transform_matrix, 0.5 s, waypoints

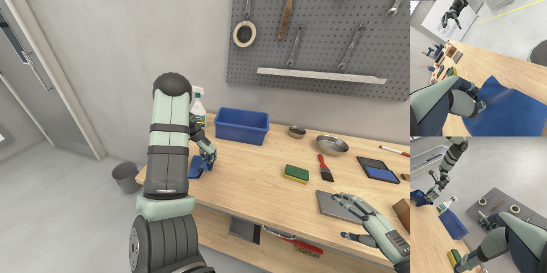R 503 109 164, 14 75 -64, 11 63 76, 81, tips 13 -10 103, 18 89 104, 3 90 105, -11 90 102. L 311 522 75, -3 4 -100, -64 77 5, 1, tips 13 -35 102, 18 -49 104, 3 -49 104, -11 -46 103. Camera 92 81 583, 35 72 -60, 90 -43 0
right matrix: -0.984 0.111 0.140 0.503 0.178 0.635 0.752 0.109 -0.006 0.765 -0.644 0.164; gripper: 0.081; thumb: 0.013 -0.010 0.103; index: 0.018 0.089 0.104; middle: 0.003 0.090 0.105; ring: -0.011 0.090 0.102
left matrix: -0.766 -0.642 -0.025 0.311 -0.642 0.765 0.040 0.522 -0.007 0.047 -0.999 0.075; gripper: 0.001; thumb: 0.013 -0.035 0.102; index: 0.018 -0.049 0.104; middle: 0.003 -0.049 0.104; ring: -0.011 -0.046 0.103

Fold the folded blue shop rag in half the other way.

right matrix: -0.984 0.111 0.140 0.502 0.178 0.634 0.752 0.109 -0.005 0.765 -0.644 0.164
left matrix: -0.631 -0.776 0.001 0.381 -0.776 0.630 0.019 0.488 -0.016 0.011 -1.000 0.112; gripper: 0.000; thumb: 0.014 -0.042 0.099; index: 0.017 -0.042 0.102; middle: 0.004 -0.048 0.103; ring: -0.011 -0.045 0.103
